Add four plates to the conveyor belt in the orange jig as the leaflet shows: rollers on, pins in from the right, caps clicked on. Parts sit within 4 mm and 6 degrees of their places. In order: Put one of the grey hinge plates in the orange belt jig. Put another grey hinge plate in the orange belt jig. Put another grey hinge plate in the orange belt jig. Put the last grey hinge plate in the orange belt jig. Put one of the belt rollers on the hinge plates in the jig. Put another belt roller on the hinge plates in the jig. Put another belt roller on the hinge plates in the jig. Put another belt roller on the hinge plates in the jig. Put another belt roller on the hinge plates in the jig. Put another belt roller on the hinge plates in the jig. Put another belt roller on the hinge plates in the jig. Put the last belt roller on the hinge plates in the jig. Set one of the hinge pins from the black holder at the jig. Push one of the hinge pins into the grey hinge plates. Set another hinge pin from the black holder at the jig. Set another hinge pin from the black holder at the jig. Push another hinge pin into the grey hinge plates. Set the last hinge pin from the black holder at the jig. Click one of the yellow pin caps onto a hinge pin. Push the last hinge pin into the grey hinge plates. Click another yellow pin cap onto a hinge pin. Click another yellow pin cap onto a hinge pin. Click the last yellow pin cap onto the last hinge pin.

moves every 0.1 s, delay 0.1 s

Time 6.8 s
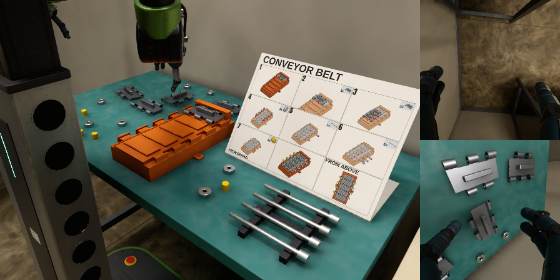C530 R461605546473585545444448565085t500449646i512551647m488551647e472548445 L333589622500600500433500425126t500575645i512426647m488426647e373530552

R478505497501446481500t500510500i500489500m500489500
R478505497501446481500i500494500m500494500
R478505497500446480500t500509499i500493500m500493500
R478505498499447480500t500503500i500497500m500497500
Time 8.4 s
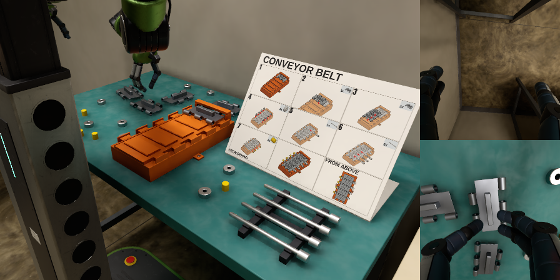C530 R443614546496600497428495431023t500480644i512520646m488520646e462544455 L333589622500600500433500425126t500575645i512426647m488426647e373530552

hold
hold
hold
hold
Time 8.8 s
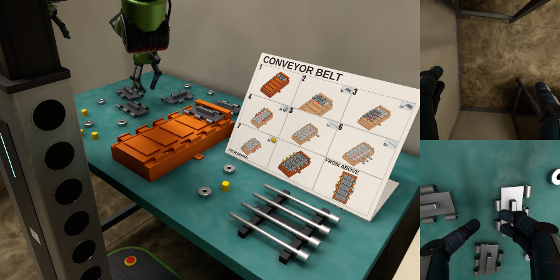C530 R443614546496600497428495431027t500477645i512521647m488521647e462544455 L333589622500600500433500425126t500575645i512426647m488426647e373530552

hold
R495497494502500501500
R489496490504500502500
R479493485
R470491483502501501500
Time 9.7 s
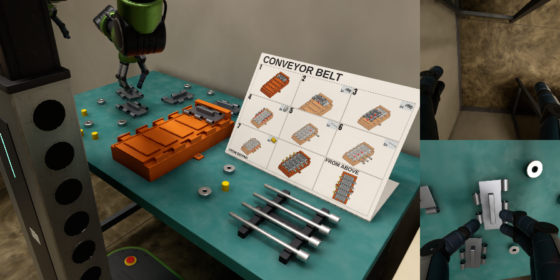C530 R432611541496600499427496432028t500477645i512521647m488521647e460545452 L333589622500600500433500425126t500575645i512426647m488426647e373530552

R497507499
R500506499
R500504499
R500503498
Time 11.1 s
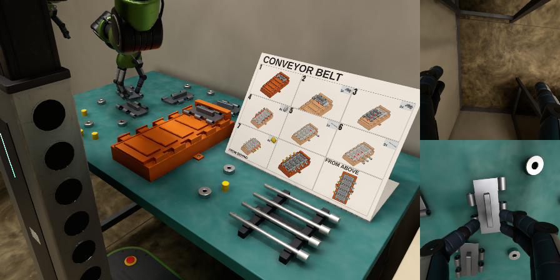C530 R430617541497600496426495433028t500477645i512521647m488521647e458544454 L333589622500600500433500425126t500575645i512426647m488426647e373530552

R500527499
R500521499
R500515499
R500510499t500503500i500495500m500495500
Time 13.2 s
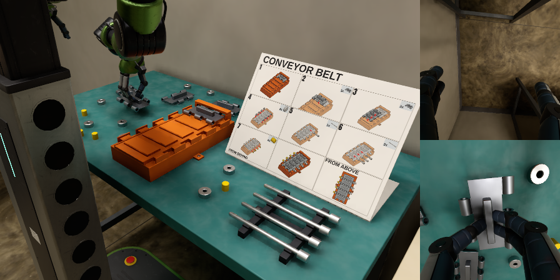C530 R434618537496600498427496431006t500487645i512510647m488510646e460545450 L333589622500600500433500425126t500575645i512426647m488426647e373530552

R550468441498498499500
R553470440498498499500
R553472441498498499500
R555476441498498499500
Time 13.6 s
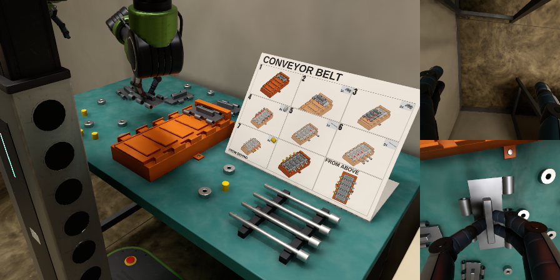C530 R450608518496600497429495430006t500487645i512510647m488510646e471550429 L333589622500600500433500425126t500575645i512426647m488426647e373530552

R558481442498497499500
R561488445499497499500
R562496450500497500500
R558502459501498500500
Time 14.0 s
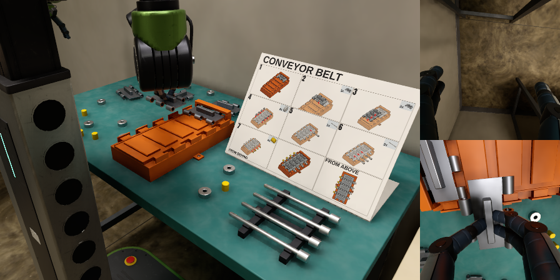C530 R469603500497600495431494428006t500487645i512510647m488510646e477549408 L333589622500600500433500425126t500575645i512426647m488426647e372530553

R548507469501498500500
R534510479
R519512488501499499500
R509512494501499499500
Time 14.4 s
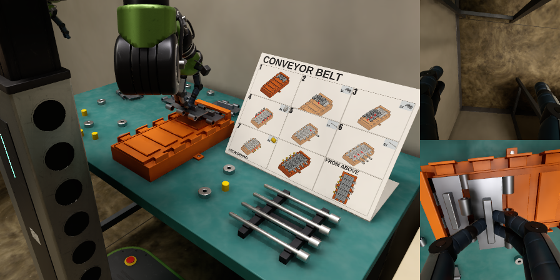C530 R484605490496600496433494426006t500487645i512510647m488510646e473546393 L333589622500600500433500425126t500575645i512426647m488426647e372530553

R504510497
R502507498
R500505498
hold
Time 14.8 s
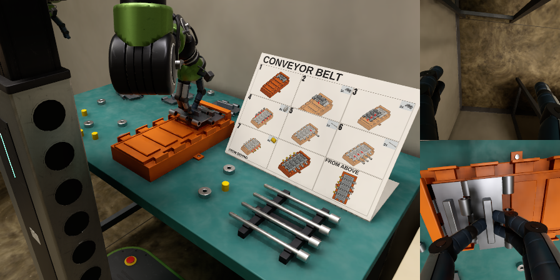C530 R485609490497600497433495426006t500487645i512510647m488510646e472545392 L333589622500600500433500425126t500575645i512426647m488426647e372530553

hold
hold
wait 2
R500501498
R499502498
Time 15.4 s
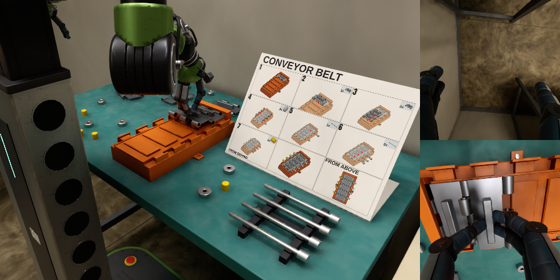C530 R485609489497600497433495426006t500487645i512510647m488510646e472545392 L333589622500600500433500425126t500575645i512426647m488426647e372530553

R499502498
R499502499
R500502500
R500503500
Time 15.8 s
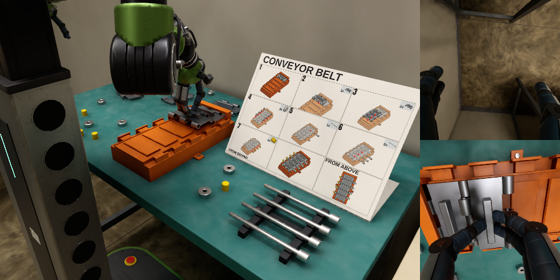C530 R485610489497600497433495426006t500487645i512510647m488510646e472545392 L333589622500600500433500425126t500575645i512426647m488426647e372530553

R500504500
R500505499
R500505498
R500505498
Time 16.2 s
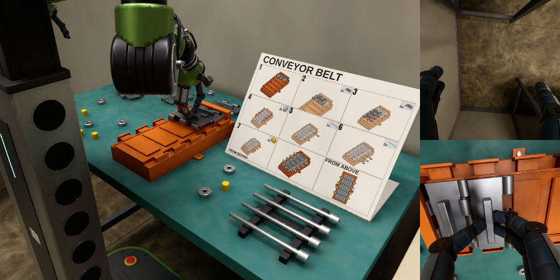C530 R485612490497600497433495426006t500487645i512510647m488510646e472545392 L333589622500600500433500425126t500575645i512426647m488426647e372530553

R500505499
R500504499
R500503499
R501502498501500500500
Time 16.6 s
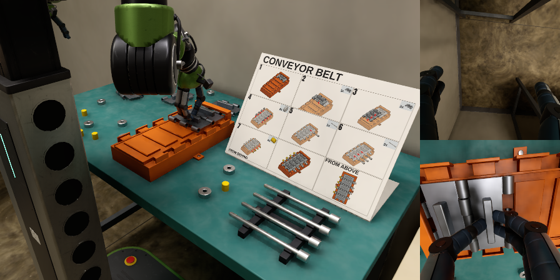C530 R485614490497600497433495426006t500487645i512511647m488511646e472545393 L333589622500600500433500425126t500575645i512426647m488426647e372530553

hold
R502501497
hold
hold
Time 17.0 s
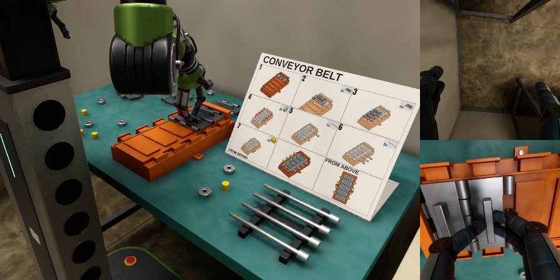C530 R485614490497600497433496426006t500487645i512510646m488511646e472545392 L333589622500600500433500425126t500575645i512426647m488426647e372530553

R501501498
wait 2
Rt500510495i500491496m500491496 L508503495502502500500t500497501i500502501m500502501
Rt500499500i500499500m500499500 L517508490504504499500t500489504i500509503m500509503
Rt500499500i500501500m500501500 L535515482507507498500t500495500i500505500m500505500
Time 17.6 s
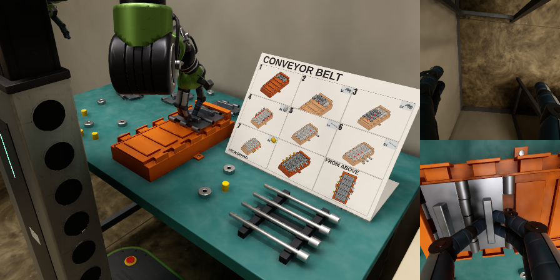C530 R485614489497600497433496426007t500487645i512511646m488511647e472545392 L334589621500600501433501426126t500574646i512427647m488427647e373531552

R501500498t500498500i500503500m500503500 L551519474509509496500t500493499i500507499m500507499
R500493498t500497500i500504500m500504500 L566522466509510495500t500494497i500508498m500508498
R500485500t500493500i500508500m500508500 L573521461509509494500t500491499i500509499m500509499
R502477505 L575520459508508493500t500489500i500511500m500511500
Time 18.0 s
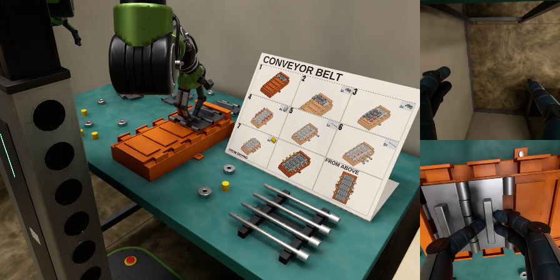C530 R485614489497600497433496426013t500484645i512514647m488514647e472545392 L351596613505599510426510433109t500564646i512438647m488438647e381541538

R507473514500499499500t500496500i500505500m500505500 L575519458507507493500t500495501i500504501m500504501
R516478532i500502500 L575518459506506493500t500484501i500512501m500512501
R525486550 L576517459505506493500t500495500i500505500m500505500
R532495564499499500500 L576516460504505492500t500491499i500509499m500509499
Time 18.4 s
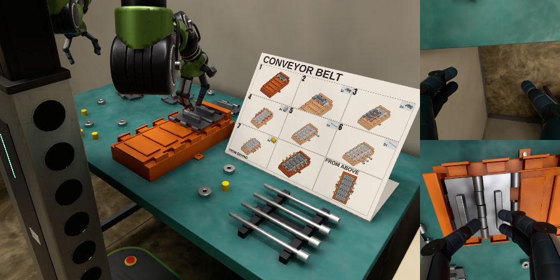C530 R488606495498600497434496425024t500479645i512520647m488520647e472546396 L376602600512598517422520441086t500551647i512448648m488448648e389548518

R536500571t500499500i500501500 L576516460503505492500t500491499i500509499m500509499
R538504573500498500500 L575515459502505492500t500490499i500510499m500510499
R538506572m500501500 L573514460501504492500t500489500i500512500m500512500
R537507569501498500500 L563512464500504493500t500488500i500512500m500512500
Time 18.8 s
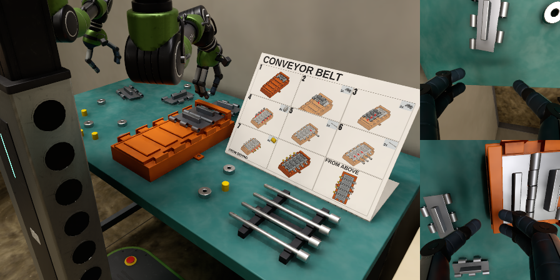C530 R500607518497600496435495424025t500478645i512521647m488520647e473550419 L401607588521596519421528446066t500541646i512458646m488458646e392550502

R535507563t500499500i500501500 L551510471500503494500t500488500i500512500m500512500
R529507553501498500500 L535510480499502495500t500488500i500512500m500512500
R523507541m500501500 L521510488t500495500i500511500m500511500
R515508526 L511509494t500495500i500505500m500505500
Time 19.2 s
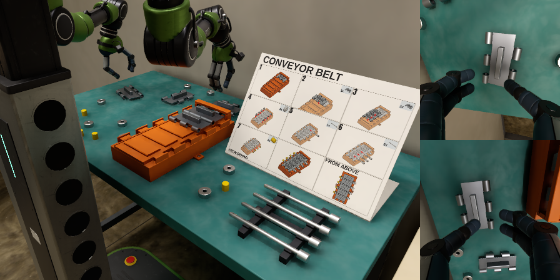C530 R511610539497600496436495423027t500477645i512522647m488521647e478548442 L417611579527595519421533448038t500527646i512472647m488472647e390550494

R509509514 L504508497t500498500
R504509505500499500500 L501505499t500489497i500506498m500506498
R502507501 L500503499t500498500i500502500m500502500
R500505499 Lt500493498i500506499m500506499
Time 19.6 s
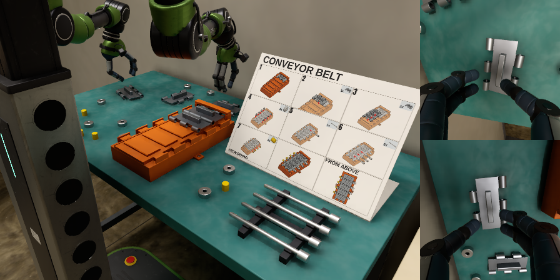C530 R514613544497600496437495423028t500477645i512522647m488522647e481546449 L418613578528594518421533448026t500521645i512478646m488478646e390550494

R500503499 Lt500503501i500499501m500499501
hold
hold
R500500499
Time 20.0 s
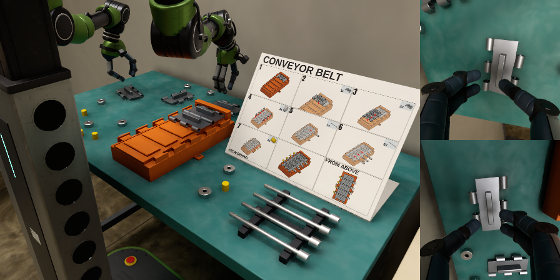C530 R514614544497600496437495422028t500477645i512522647m488522647e481546450 L419614578528594518421533448027t500522645i512478647m488478647e390550494

hold
hold
hold
hold
L499499498
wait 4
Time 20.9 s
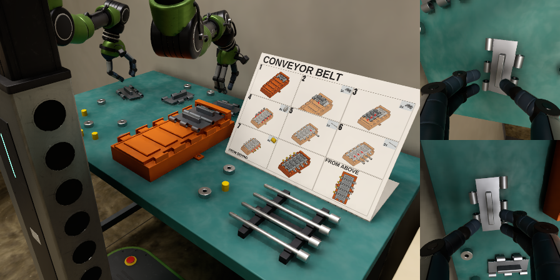C530 R514614544497600496437495422028t500477645i512522647m488522647e481546450 L418614578528594518421533448027t500523645i512478647m488478647e390550494

R499507498 L500503499499500501500
R499515498 L500508500498500503500
R499524497 L500513500495500508500
R500529498 L500517501493500511500
R500527498 L501520501493500510500
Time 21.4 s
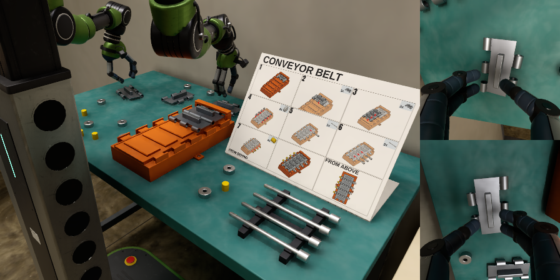C530 R514618544497600496437495422028t500477645i512522647m488522647e481546450 L418616578525596516420530448028t500523645i512478647m488478647e391550496

R500521498 L501522501495500508500
R499515498 L501520500
R498510498t500504501i500495500m500495500 L500517499
R499506498t500504501i500494500m500494500 L500512499
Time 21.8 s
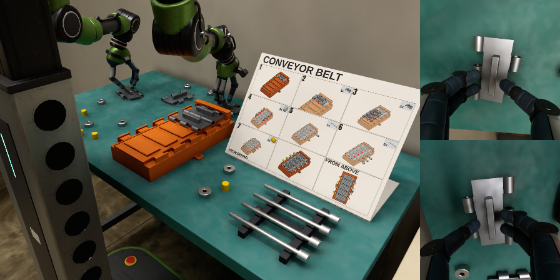C530 R514626544497600496437495422028t500477645i512522647m488522647e482546452 L418623578515598510418518446028t500523645i512478647m488478647e393550503

R499504498t500505500 L500509498t500496500i500504500m500504500
R500502498t500506500i500494500m500494500 L501505498i500505500m500505500
Rt500506500i500494500m500494500 L501503498t500496500i500505500m500505500
Rt500506500i500494500m500494500 Lt500496500i500505500m500505500
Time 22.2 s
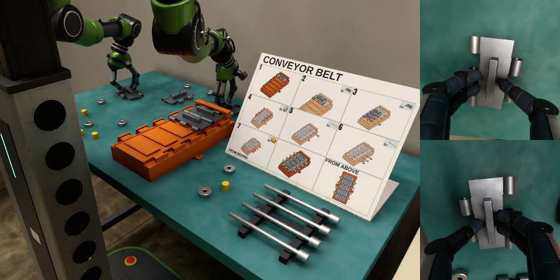C530 R513628543497600496437495422017t500482646i512516647m488516647e482546452 L418627578515598509418517446023t500520645i512480647m488480647e394550504

Rt500506500i500494500m500494500 L500500499t500496500i500505500m500505500
Rt500502499i500498499m500498499 Lt500496500i500505500m500505500
Rt500510495i500492496m500492496 Lt500496500i500505500m500505500
Rt500518490i500486493m500486493 Lt500501500i500505500m500505500
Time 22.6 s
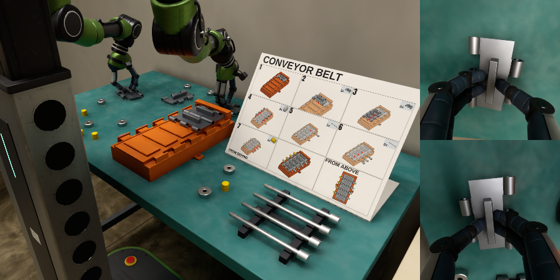C530 R513628543497600496437495422009t500486647i512512648m488512648e482546452 L419627578515598509418517446013t500516645i512486647m488486647e394550504

Rt500523488i500482492m500483492 Li500505500m500505500
Ri500483492 Lt500496499i500503499m500503499
Rt500521489 Lt500487495i500508496m500508496
Lt500479490i500513493m500513493
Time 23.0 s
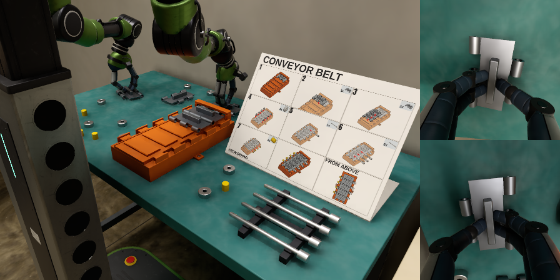C530 R513628543497600496437495422006t500488645i512511647m488511646e482546452 L419627578515598509418517446010t500516645i512490647m488490647e394550504

Lt500478489i500515492m500516492
R499498499
hold
hold
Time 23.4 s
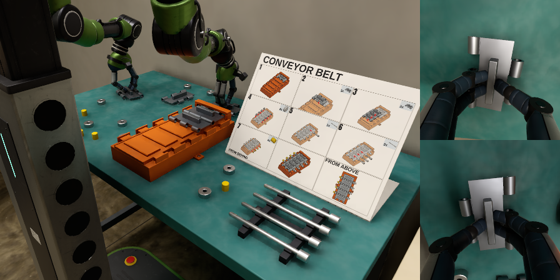C530 R513628543497600496437495422006t500488645i512511646m488511646e482546452 L419627578515598509418517446006t500513644i512490646m488490646e394550504

hold
R500490499 L500493499501500498500
R499480498 L499487499502500496500
R497466494501501499500 L499483498503500495500
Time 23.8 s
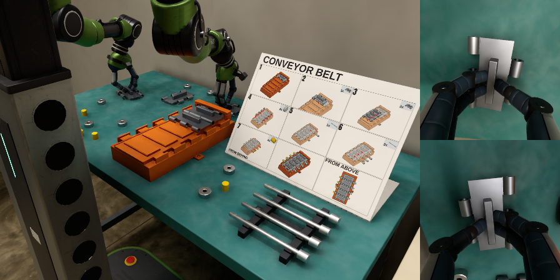C530 R513628543497600496437495422006t500488645i512511646m488511646e482546452 L419627578515598510418518446006t500513644i512490646m488490646e394550503

R493454486 L498482498504500495500
R485445472501502499500 L498484498
R477442458500502500500 L499487498502500497500
R469448445500503500500 L500491498
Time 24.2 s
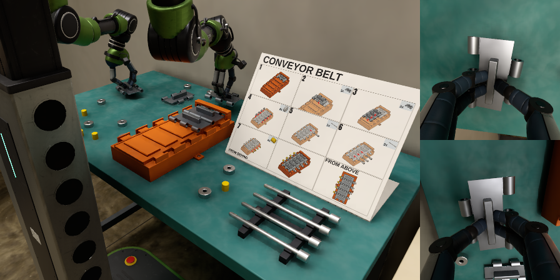C530 R511615540498600497436496423006t500488645i512511646m488511646e479548445 L418622578520597513419524447006t500513644i512490646m488490646e392550500

R463456436 L500494499
R458469429499502500500
R456479424
R455490422499501501500 L500498499501500500500
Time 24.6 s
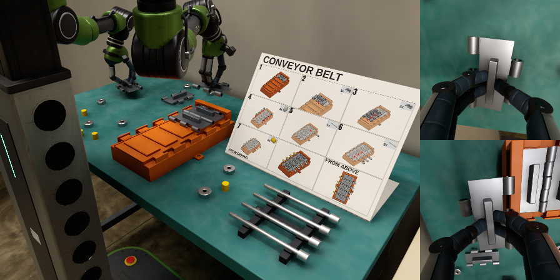C530 R500600521498600498434497425006t500488645i512511646m488511646e474550424 L418620578522597513419526447006t500513644i512490646m488490646e392550499

R455498422499501501500
R456507425
R458513429499501501500t500520490i500482492m500482492
R464517439
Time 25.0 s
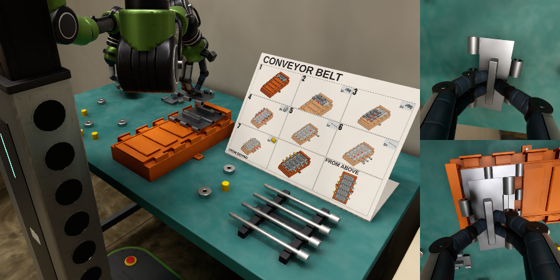C530 R485598497498600497433497425006t500488645i512511647m488511647e473547399 L418620578522597514419526447006t500513644i512490646m488490646e392550499

R472517452
R482517469
R489517482
R494515491
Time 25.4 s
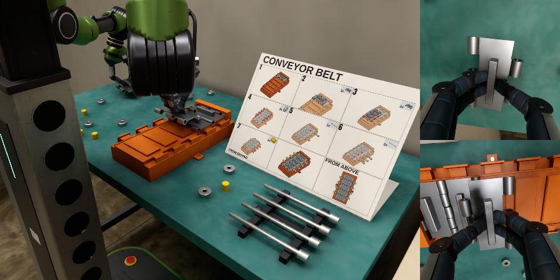C530 R475604480498600497433496426006t500488645i512511647m488511647e480541384 L419620578522597514419526447006t500513644i512490646m488490646e392550499

R497511495
R499507497
R499504498
hold
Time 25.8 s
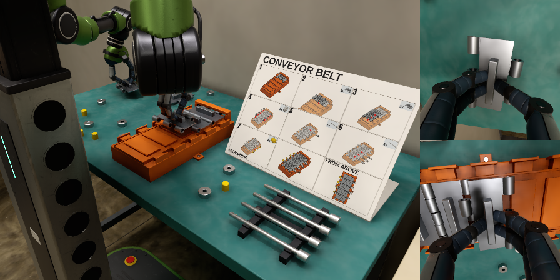C530 R474608478497600496433495426006t500488645i512511647m488511647e482541383 L419620578522597514419526447006t500513644i512490646m488490646e392550499

hold
hold
Lt500481491i500516493m500516492
R500499499
R500500499
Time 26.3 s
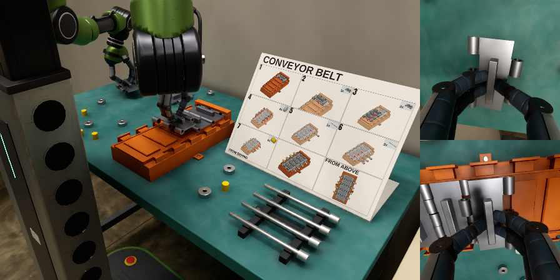C530 R474609478497600496433495426006t500488645i512511647m488511647e482541383 L419620578522597514419526447006t500513644i512490646m488490646e392550499

R500502499499501501500
R500503499498501501500
R500503499
R500503499499500500500
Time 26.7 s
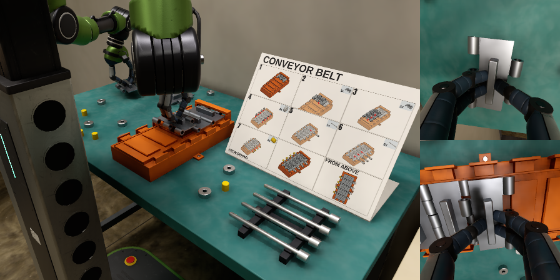C530 R474610478496600496433494426006t500488645i512511647m488511647e481541383 L419620578522597514419526447006t500513644i512490646m488490646e392550499

R501503498
R501503498
R500504498
R500505498t500519491i500482491m500482491
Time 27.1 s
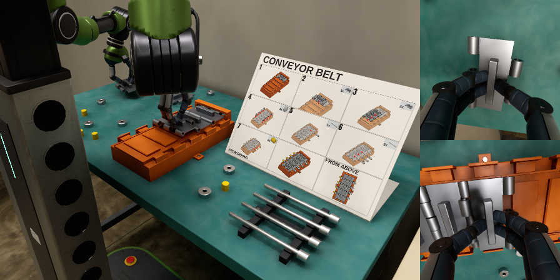C530 R475611478496600495433493426006t500488645i512511647m488511647e481541384 L418620578522597514419526447006t500513644i512490646m488490646e392550499

R499505499
R500505499
R499504500
R499504500
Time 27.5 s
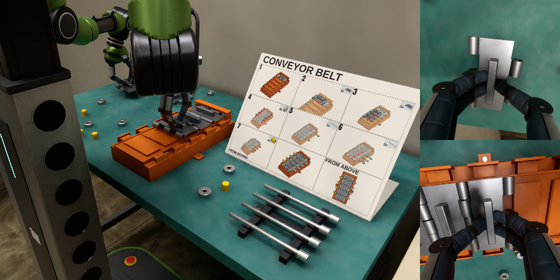C530 R474613477496600495433493426006t500488645i512511646m488511646e481541384 L418620578522597514419526447006t500513644i512490646m488490646e392550499

R498503501
R498502501
R498501501
hold
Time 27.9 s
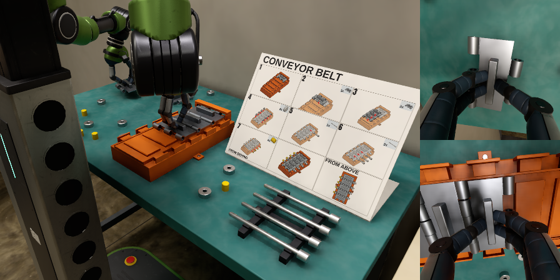C530 R474615478496600495433493426006t500488645i512511646m488511646e481542385 L419620578522597514419526447006t500513644i512490646m488490646e392550499

hold
R498501500t500515493i500486494m500486494 L502496492500505500500
R498500500t500505498i500495498m500495498 L506494483500511500500
Rt500499500i500501500m500501500 L513489466500523501500
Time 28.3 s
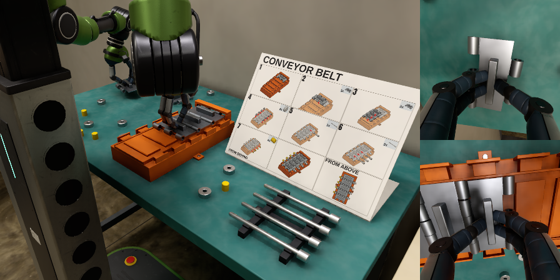C530 R474615478496600495433493426006t500488645i512511646m488511646e481542385 L419620578522597514419526448006t500513644i512490646m488490646e392550498

R498499499t500498500i500502500m500502500 L520485450501533501500
R498493499t500497500i500503500m500503500 L525481437501542501500
R499486498t500496500i500504500m500504500 L528480430501547501500
R502477496500504500500t500493500i500507500m500507500 L529479426501550501500
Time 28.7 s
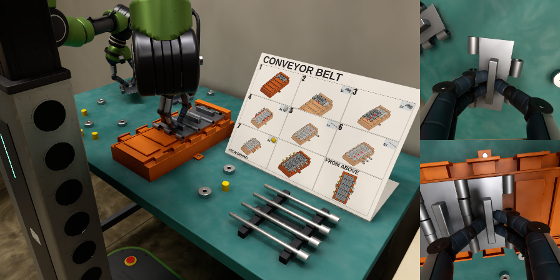C530 R474614478496600495433493427011t500485645i512513647m488513647e481542385 L425616564524597507406525476006t500513644i512490646m488490646e386550488

R508470493499511501500t500495500 L530479425501551501500
R524466485498524502500m500504500 L531479425500552501500
R540465476497536503500 L531478425500552500500
R553467466497544502500 L531478424500553500500
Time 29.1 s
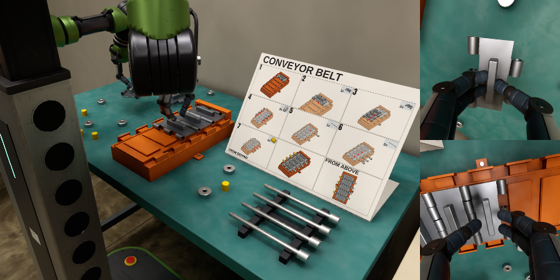C530 R477606476495600495425492434023t500479645i512519647m488520647e479541383 L435610539522597495408523531006t500513644i512490646m488490646e372547481

R559469459496547501500 L531479423499553499500
R560471458496547500500 L532480422499554499500
R556474460497544500500 L533482422500554499500
R547478466497536500500 L533485422500554500500
